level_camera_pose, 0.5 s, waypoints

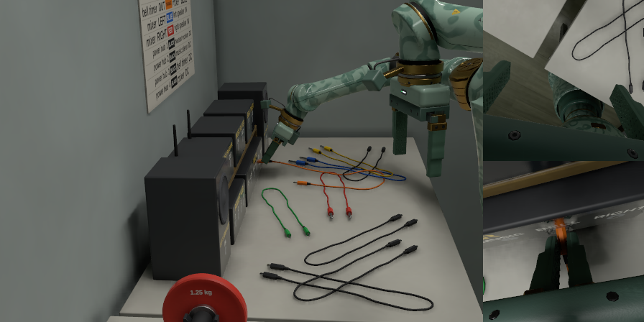R 49 573 1855, -53 85 7, 13 0 99, 10. L 262 320 1010, 0 100 0, -20 0 98, 110. Base. Camera 622, -1 30 95, 100 4 0
R512643714447585507513500599010 L566580502500600500480500598110 B500500500

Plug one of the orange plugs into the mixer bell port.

R511643714447584507514500599000 L565580503500600500479500598110 B500500501
